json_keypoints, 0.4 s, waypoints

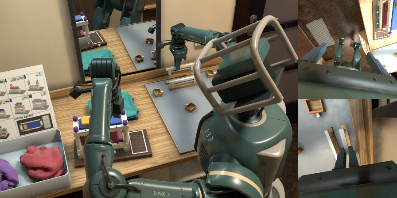R 376 -702 104, 0 -1 -100, 56 -83 0, 9. L 406 95 435, 0 0 -100, 0 -100 0, 110. Base. Camera 72 797 1205, 22 -72 -65, -96 -28 -1
{"right": {"points": [375.4, -701.7, 224.0, 367.5, -690.3, 103.9, 383.6, -714.4, 104.1]}, "left": {"points": [405.6, 95.2, 554.9, 405.6, 30.1, 434.9, 405.5, 160.1, 434.9]}, "base": [0.0, 0.0, 0.000]}

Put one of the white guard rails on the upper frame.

{"right": {"points": [436.1, -569.1, 278.6, 431.2, -560.7, 158.6, 441.8, -577.6, 158.6]}, "left": {"points": [405.8, 95.3, 554.6, 405.9, 30.3, 434.7, 405.7, 160.3, 434.6]}}
